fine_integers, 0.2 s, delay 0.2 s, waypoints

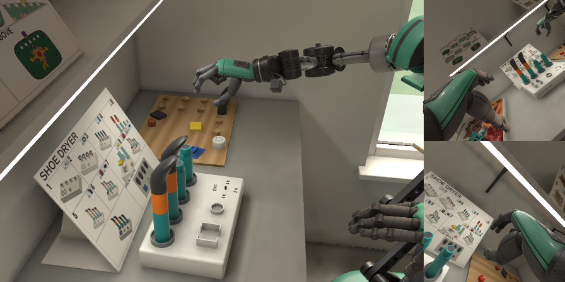R 599 -354 297, 51 -33 -79, 69 -39 61, 44, tips 15 17 124, 23 76 125, 6 76 125, -10 40 66, -21 39 59. L 553 245 311, 41 -46 -79, -52 59 -62, 96, tips 15 12 123, 21 -106 124, 4 -106 125, -13 -107 122, -28 -104 102. Base. Camera 988 580 806, -33 -77 -54, -92 39 1
59930,-35388,29682,21975,12603,3945,4413,1522,1703,12407,2341,7608,12549,649,7624,12514,-1020,4005,6596,-2118,3865,5928,55305,24527,31135,-9876,25843,-8941,9600,1506,1198,12309,2108,-10566,12423,399,-10620,12530,-1253,-10689,12155,-2812,-10442,10219,0,0,0

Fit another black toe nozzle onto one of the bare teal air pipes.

54570,-42889,27682,22002,12610,3911,4520,1527,1632,12404,2342,7591,12547,644,7600,12487,-1022,4007,6611,-2057,3877,5890,55257,24575,31187,-9892,25840,-8888,9600,1503,1198,12309,2112,-10566,12424,398,-10619,12530,-1256,-10691,12154,-2814,-10441,10220,6,28,-1
